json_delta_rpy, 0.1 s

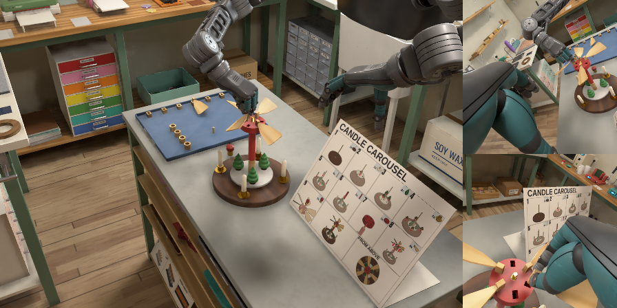R 437 -33 280, -20 -8 -98, -53 85 4, 0, tips 15 38 125, 16 56 126, 7 44 66, -10 42 59. L 400 344 461, 7 -16 -98, -40 90 -18, 96, tips 15 12 123, 21 -106 124, 4 -106 125, -13 -107 122. Base. Camera 1013 968 956, -38 -72 -58, -88 47 -1

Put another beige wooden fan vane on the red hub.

{"right": {"position": {"x": -0.3, "y": 0.4, "z": -2.0}, "rotation": {"roll": 0.1, "pitch": 0.2, "yaw": -0.7}}}
